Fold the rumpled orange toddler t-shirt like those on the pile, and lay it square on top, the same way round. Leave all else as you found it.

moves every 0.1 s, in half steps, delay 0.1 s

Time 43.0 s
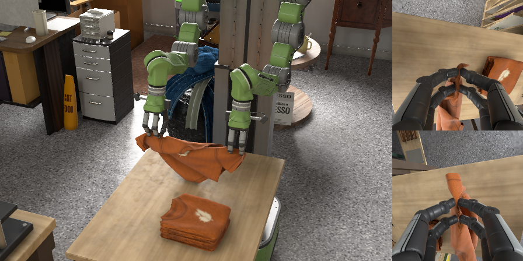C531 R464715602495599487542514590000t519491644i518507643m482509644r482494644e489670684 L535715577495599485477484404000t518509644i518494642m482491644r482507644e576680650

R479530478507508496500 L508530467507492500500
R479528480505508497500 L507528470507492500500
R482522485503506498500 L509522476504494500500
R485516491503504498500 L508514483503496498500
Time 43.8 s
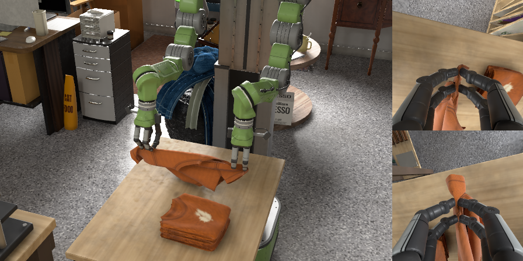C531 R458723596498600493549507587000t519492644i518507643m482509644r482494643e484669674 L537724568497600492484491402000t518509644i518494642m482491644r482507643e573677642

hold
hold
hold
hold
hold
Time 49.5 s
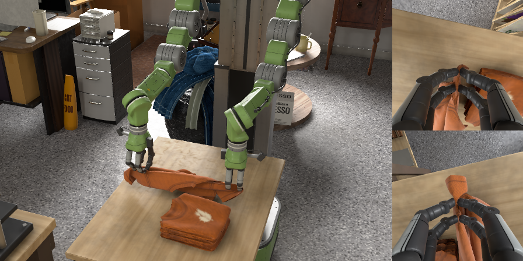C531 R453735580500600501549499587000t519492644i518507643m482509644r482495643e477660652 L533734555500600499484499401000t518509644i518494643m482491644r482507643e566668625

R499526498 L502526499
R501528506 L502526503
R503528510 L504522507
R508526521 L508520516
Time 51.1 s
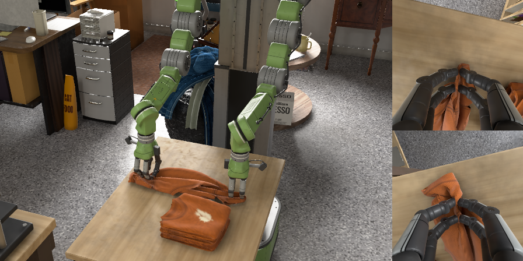C531 R458752593501600500549500587000t519492644i518507643m482509644r482495643e481670664 L536751565500600500484500401000t518509644i518494642m482491644r482507643e570675634

hold
hold
hold
hold
hold
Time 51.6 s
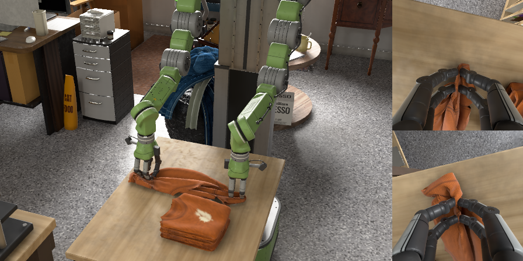C531 R458752592501600500549499587000t519492644i518507643m482509644r482495643e481670664 L536751565500600500484500401000t518509644i518494643m482491644r482507643e570675634

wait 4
Rt500518491i500475487m500474486r500524486 Lt500483492i500522488m500527485r500475486
Rt500507497i500489496m500488495r500510495 Lt500493498i500509497m500512495r500490496
Rt500492501i500509502m500507501r500490502 Lt500509502i500489503m500493501r500510502
Rt500486502i500516503m500513503r500483503 Lt500514502i500483503m500486502r500516503
Rt500485502i500518503m500516503r500481503 Lt501515502i500481503m500484502r500518503
Rt500492501i500511502m500510502r500488502 Lt500507501i500490502m500491502r500510502
Rt500498500i500503500m500503500r500496500 Lr500503500
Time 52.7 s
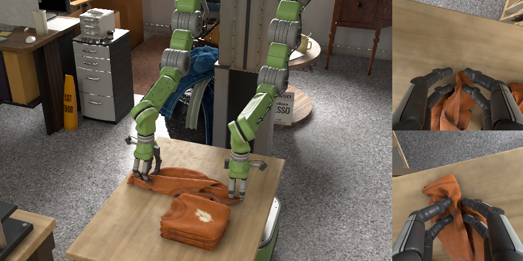C531 R458752593500600501549499587025t519479646i518520646m482520646r482481646e481670664 L537751565500600500484500401026t518522646i518480646m482480646r482520646e570675634

Rt500499500i500501500m500501500r500499500 Lt500501500i500499500m500499500r500501500
Rt500494500i500506500m500507500r500494500 Lt500506500i500494500m500494500r500507500
hold
Rt500495500 Lm500495500r500505500
Lt500502500
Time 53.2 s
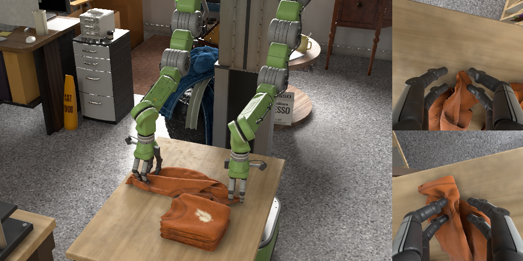C531 R458752593500600501549499587040t519472647i518528647m482528647r482472647e481670664 L536751566500600500484500401040t518528647i518472647m482472647r482528647e570675635

hold
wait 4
R501488502 L501490502
R501476502 L501478502
R500464500 L498462501
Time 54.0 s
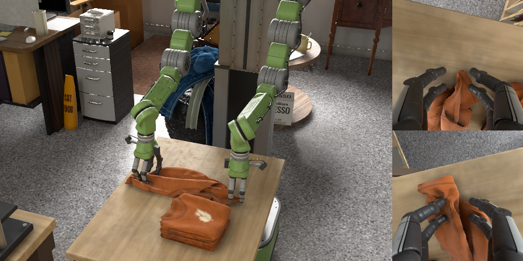C531 R458750593500600500549499587044t519470647i518530647m482530647r482470647e481670664 L536750566500600500484500401044t518530647i518470647m482470647r482530647e570675635

R500456500 L494450501
R501452495 L487448501
R507454489 L482454504
R512458486 L474458504
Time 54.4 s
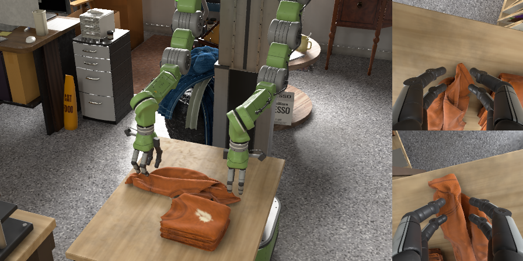C531 R458742592500600500549500587044t519470647i518530647m482530647r482470647e482669665 L534740566500600499484499401044t518530647i518470647m482470647r482530647e570675635

R513460483 L471460502
R515460482 L467460504
R515460482 L469462507
R514466484 L476468507
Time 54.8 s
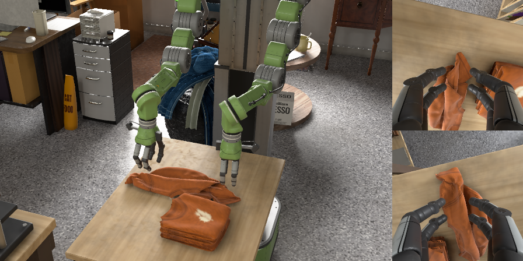C531 R460733588500600500549500587044t519470647i518530647m482530647r482470647e482667663 L528732566500600499484499401044t518530647i518470647m482470647r482530647e567673634

R512474488 L484476508
R507486496 L493486504
hold
hold
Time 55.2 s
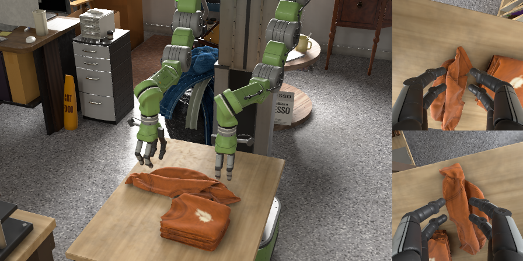C531 R462729586500600501549499587044t519470647i518530647m482530647r482470647e483665660 L525728567500600499484500401044t518530647i518470647m482470647r482530647e565672634

hold
R500506496500496500500 L500504504500502500500t500498500i500501500m500501500r500499500
R499514487500492500500t500501500i500498500m500498500r500501500 L501510509500506500500t500497500i500503500m500503500r500497500
R496520474500490500500i500499500m500499500 L499518514500508500500t500496499i500505499m500506499r500495499
R494524466500486500500 L497522518500510500500t500490497i500515496m500515496r500485496
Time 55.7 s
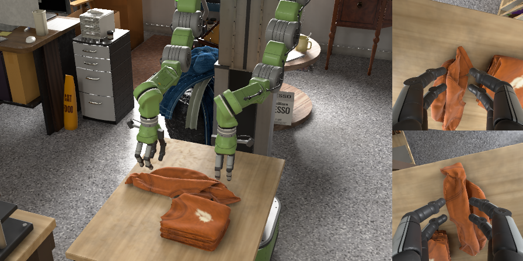C531 R462731584500600501547499589043t519470647i518529647m482530647r482470647e482664659 L525729568500600500482500402041t518528647i518471647m482471647r482529647e565672634

R495528465500484500500t500501500m500499500 L496524521500512500500t500496500i500504500m500504500r500496500
R497530469498486501500i500499500r500501500 L499524522500512500500t500496500i500506499m500506499r500494499
R497532476498488501500 L500524519498510501500t500490497i500514495m500515495r500486495
R497536483498490501500 L500526516498508501500t500500501i500500501m500500501r500500501
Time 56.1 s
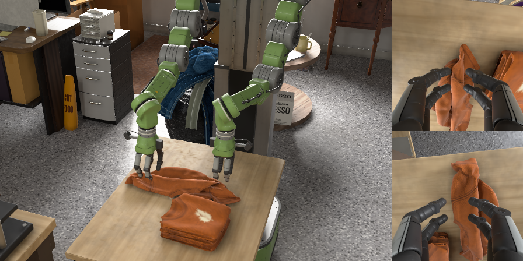C531 R461737577500600502537498593041t519471647i518528647m482529647r482471647e480660650 L524734571500600500474500403026t518522646i518480646m482480646r482521645e566674637

R499542491 L500528512i500495503m500494503r500505503
R500544496 L499530505500502500500m500490503
R500536500 L498526501i500496501r500504501
R498524501 L500518500
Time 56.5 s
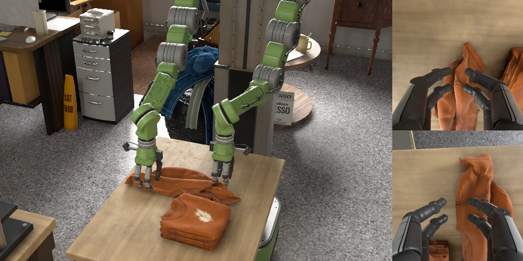C531 R460746574500600502533498594040t519472647i518528647m482528647r482472647e479656644 L524740573500600499470499404025t518521647i518480647m482480646r482520647e566675639

L501508502
hold
hold
hold
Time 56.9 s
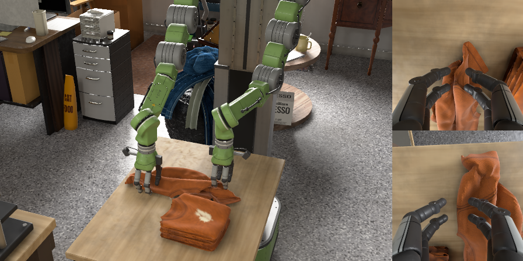C531 R460749574500600501533499594040t519472647i518528647m482528647r482472647e478655642 L524743573500600499470500404027t518522647i518479647m482478646r482521647e566675638

R502498503
hold
R502502503 L500502500
R503506505 L501508502
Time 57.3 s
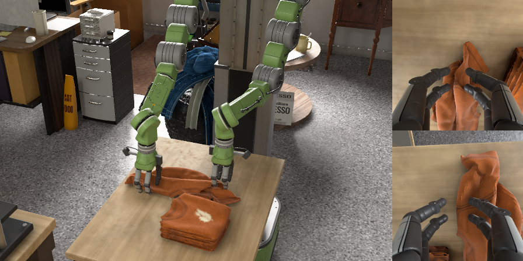C531 R460749574500600501533499594040t519472647i518528647m482528647r482472647e478655642 L524743573500600499470499404027t518522647i518479647m482478646r482521647e566675638

R503510505 L504514502
R502514503 L504516502
R500514504 L501516502
R501512506 L501516502
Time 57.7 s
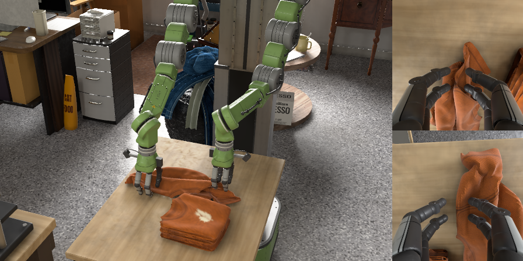C531 R460752574500600501533499594040t519472647i518528647m482528647r482472647e478653640 L524746573500600499470500404027t518522647i518479647m482478646r482521647e566675638

R501508506e495474480 L501512502
R502508508e497484488
hold
L500500500
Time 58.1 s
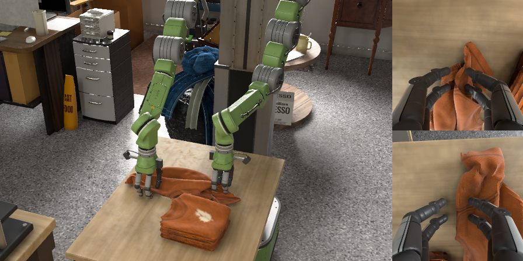C531 R460753574500600501533499594040t519472647i518528646m482528646r482472647e476647635 L524748573500600499470499404027t518522647i518479647m482478646r482521647e566675638

Ri500499500r500501500 Lt500498500i500502500m500501500r500499500
Rt500507498i500491498m500491498r500510497 Lt500493498i500510497m500509498r500491497
Rt500502500i500498500m500498500r500502500 Lt500487496i500518494m500517495r500482494
Rt500504499i500494499m500494499r500507499 Lt500486495i500519493m500519493r500481493
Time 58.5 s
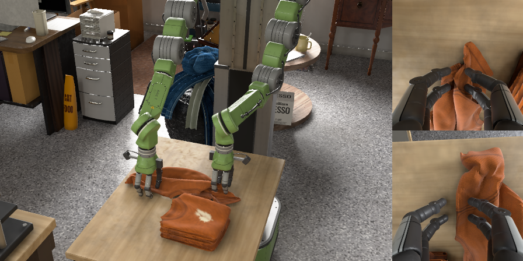C531 R460753574500600502533498594036t519473646i518526646m482527646r482474646e476647635 L524748573500600499470499404021t518519646i518482646m482480646r482519646e566675638

Rt500511497i500484496m500484496r500516495 Lt500493498i500509497m500510497r500490497
Rt500501500i500499501m500500501r500501500 Lt500499500i500501501m500503500r500497500
Rt500506499i500492499m500493499r500508498 Lt500499501i500500501m500502501r500498501
Rt500506499i500493498m500493499r500508498 Lt500502501i500496502m500498501r500502501
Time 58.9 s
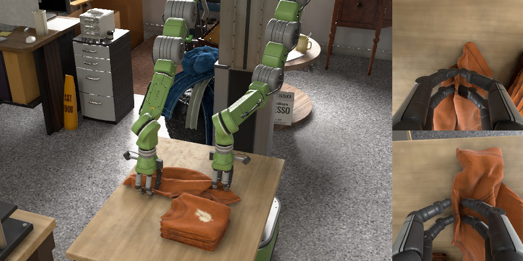C531 R460754574500600501533499594017t519482644i518515643m482516643r482486643e477647635 L524748573500600499470499404001t518510644i518494643m482491643r482508643e566675638

Rt500513496i500483494m500483494r500518493 Lt500505503i500491504m500494503r500507503
Rt500519491i500474487m500474487r500526486 Lm500493503r500508503
Rt500514495i500482492m500482492r500518492 Li500495502m500496502r500505502
Rt500508498i500491497m500488496r500512496 Lr500501501
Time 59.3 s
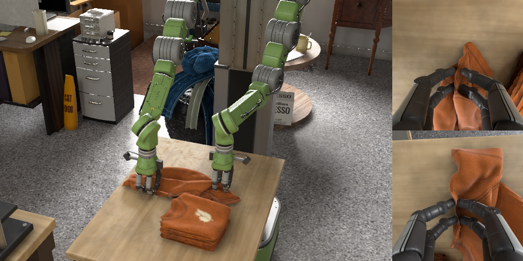C531 R460754574500600501533499594000t519489642i518506641m482509642r482493641e477648636 L524748573500600499470499404009t518513646i518488646m482488646r482512645e566675638

Rt500512495i500484493m500482492r500518492 Lt500497499i500503499m500503499r500498499
Rt500512495m500482492 Lt500492497i500510496m500510496r500491496
Rt500511496i500486494m500484494r500515493 Lt500489496i500516494m500516494r500485494
Rt500509497i500489496m500487495r500512495 Lt500490496i500514494m500514494r500486494
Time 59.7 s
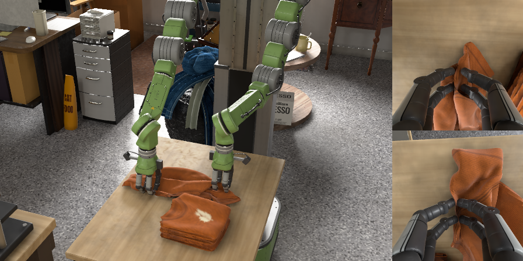C531 R460754574500600501533499594000t519490644i518506642m482509642r482494642e477648636 L524748573500600499470499404007t518511646i518489645m482488646r482512645e566675638

Rt500516492i500479489m500477488r500522488 Lt500487494i500519491m500519491r500481491
Rt500518490i500476486m500474486r500525485 Lt500486493i500520490m500520490r500480490
Rt500520489i500473484m500472484r500528483 Lt500480489i500528483m500528483r500471484
Rt500521488i500473483m500471483 Lt500478487i500530481m500530481r500469481
Rr500529482 Li500530480m500531480
Lt500477487r500469481
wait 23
R502490511500498500500e508550537 L503488501
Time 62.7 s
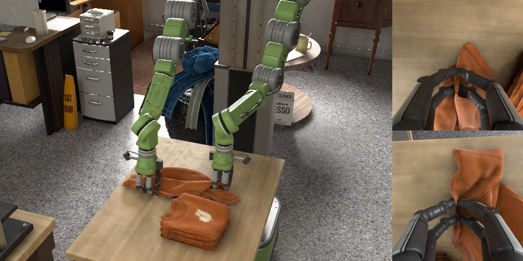C531 R460754574500600501533499594000t519491644i518506643m482509643r482494643e477648636 L524748573500600499470499404000t518508645i518494644m482492644r482508644e566675638

R504476514e516578561 L502474499
R504456518 L503462498
R504440518 L505454497
R504434521 L507448496
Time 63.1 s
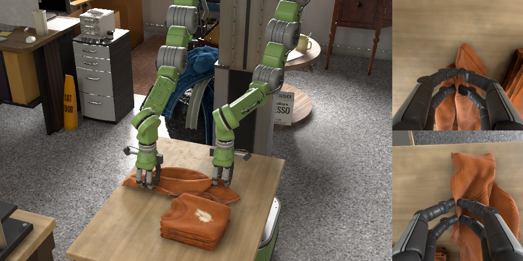C531 R460748576500600501532499595000t519490644i518506643m482509643r482494643e479660646 L524743572500600499470499404000t518508645i518494644m482492644r482508644e566675638

R504434518498500501500 L508448498498500501500
R507436519497500502500 L510448501497500502500
R511440522494500501500 L510448501494502501500
R512440523494500501500 L509446504492502502500
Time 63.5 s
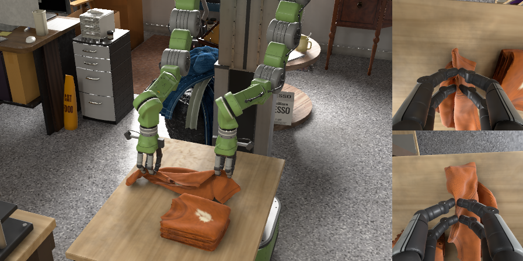C531 R461735579499600498533502595000t519490644i518506643m482509643r482494643e482666655 L526732572499600497470497405000t518508645i518494644m482492644r482508644e568675639

R513442525492500502500 L509446506492502502500
R514442527492500502500 L511446507492502502500e505508509
R517440527492500502500i500473483 L510446505492502502500e504508507
R516438526493500504500 L510446505492500502500e504504507
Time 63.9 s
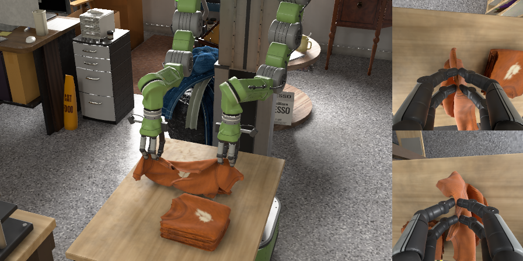C531 R464723584497600492532509594000t519490644i518506643m482509643r482494643e484671663 L528721573497599491469490406000t518508645i518494644m482492644r482508644e570677642

R516438526493500504500 L512446504492500502500e503498505
R516440526492500502500 L512446504492502502500e504498502
R514440527492500502500 L512446504492502502500e502498499
R513442525492500502500 L510444501492502502500e499498494
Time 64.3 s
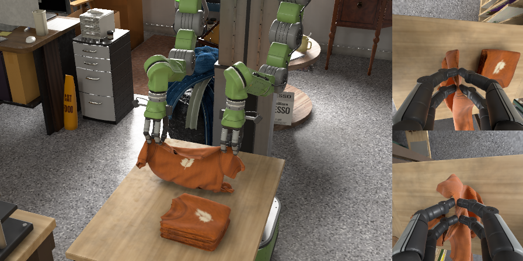C531 R467711589495599485532516593000t519490644i518506643m482508643r482494643e487672670 L530709573494599484468483407000t518508645i518494644m482492644r482508644e571678644

R513442525492500502500 L510444501491502501500
R514440522490500503500 L508444505489500502500
R514436519489500505500 L509444511488500503500
R514438519487500506500 L510444513487500506500i500530480
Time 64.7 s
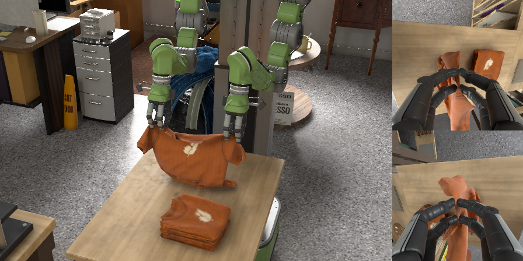C531 R469699593492597478532523592000t519490644i518505642m482508643r482494643e488672675 L531698573492597477468476408000t518508645i518494644m482492644r482508644e571677644

R514440522486500504500 L511442514485500507500
R511442522486500504500 L512442516484500505500
R511444522484500505500e502498508 L512444516486500504500e508488516
R511444519485500507500 L513444518486500504500r500468480
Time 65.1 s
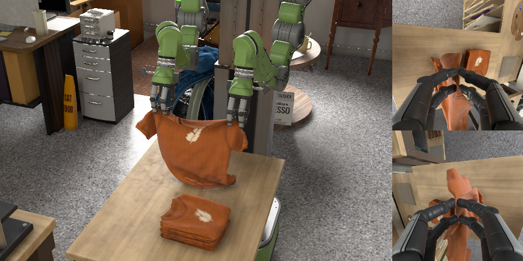C531 R471688597490595469531532589000t519490644i518505642m482508643r482494643e490671679 L533687576489594468469466411000t518507645i518494644m482493644r482508644e573677647

R513444518485500507500 L515440517486500504500
R514446519487500506500 L516440518486500504500
R512444520486500504500 L515440517487500506500
R510454517489500505500 L511450514489500505500
